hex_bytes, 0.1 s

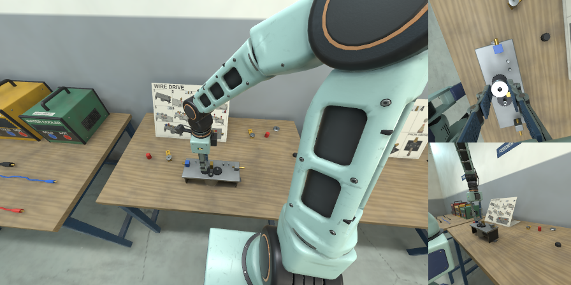R -40 542 352, 0 100 0, 9 0 100, 36. Base. Camera 692, 0 76 65, 100 0 0

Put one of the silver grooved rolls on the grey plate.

8007FF823800800800FD7800800800
